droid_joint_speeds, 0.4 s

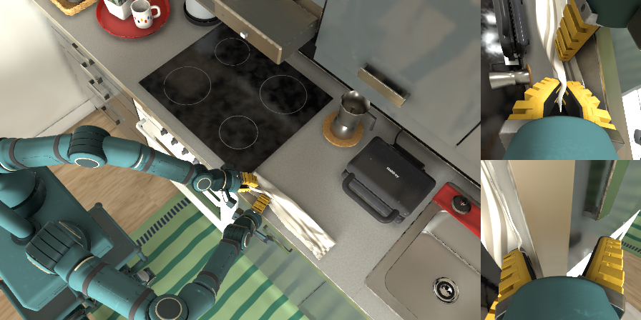R joints -100 -62 -120 102 75 -13 111, 595 -441 861, 75 17 -64, -62 -15 -77, 83. L joints -52 80 -16 66 42 -12 57, 624 -371 932, 69 -50 -52, -42 30 -86, 0. Torso joints 106. Camera 170 -710 2226, 34 30 -89, 71 -71 3

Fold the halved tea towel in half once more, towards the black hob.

[0.00, 0.00, 0.00, 0.00, 0.00, 0.00, 0.00, 0.07, 0.00, 0.00, 0.00, 0.00, 0.00, 0.00, 0.00, 1.00, 0.000]
